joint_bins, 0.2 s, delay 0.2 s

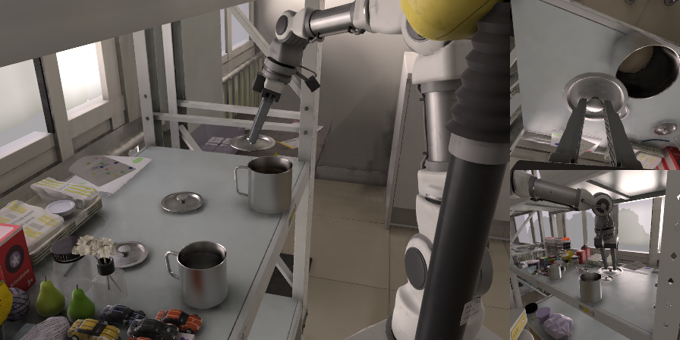R joints 19 11 22 93 14 66 -61, 501 69 138, 18 29 -94, -85 52 0, 25. Torso joints 150. Camera -330 539 485, 79 -45 -41, -49 -87 0

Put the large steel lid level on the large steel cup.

128 129 128 128 128 128 128 0 128
